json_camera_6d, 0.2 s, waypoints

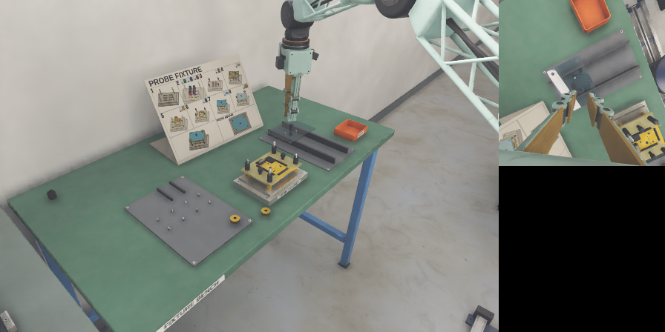R 149 -196 1305, -1 83 56, 22 55 -81, 30. Base. Camera 710, 1 -82 -57
{"arm": {"position": [0.149, -0.196, 1.305], "rotation": [0.976, -0.114, 0.184, 0.217, 0.547, -0.809], "gripper": 0.030}, "base": [0.000, 0.000, 0.000]}

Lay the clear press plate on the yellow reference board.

{"arm": {"position": [0.160, -0.198, 1.335], "rotation": [0.980, -0.108, 0.170, 0.201, 0.564, -0.801], "gripper": 0.030}, "base": [0.000, 0.000, 0.000]}
